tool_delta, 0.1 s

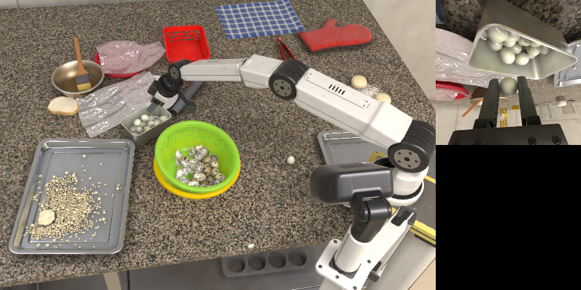R -154 1035 1045, -49 86 11, -22 0 -98, 22. Camera 1134, 4 76 65, 100 -5 0

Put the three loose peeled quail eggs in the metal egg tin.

R500501502500500500499
